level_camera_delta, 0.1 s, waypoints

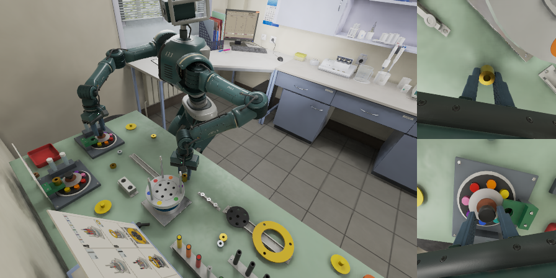R -496 658 821, 0 100 -1, -29 -1 -96, 37. L -55 710 600, 0 100 -1, -98 0 20, 25. Base. Camera 739, 4 63 77, 100 -7 0

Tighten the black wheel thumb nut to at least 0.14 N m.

R500500500500425500500 L500500500500500500492 B500500500
